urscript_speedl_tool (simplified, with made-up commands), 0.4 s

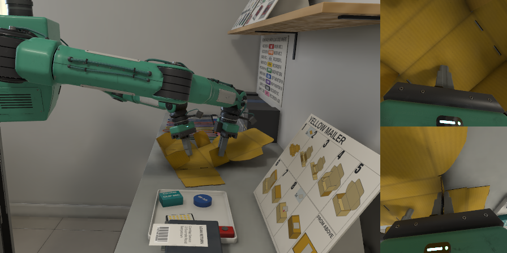R 127 396 1140, -18 98 -6, 26 -1 -97, 3. L 9 439 1253, 28 94 -19, -59 1 -81, 0. Base. Camera 457, 1 25 97, 100 -3 0

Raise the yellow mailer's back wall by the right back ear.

right: speedl(in_tool([-0.077, 0.004, 0.021, 0.01, 0.25, 0.01]), a=5)
right: rq_move(242)
left: speedl(in_tool([0.000, 0.000, 0.000, 0.00, 0.00, 0.00]), a=5)
left: rq_move(254)
set_base([0.000, 0.000, 0.000])
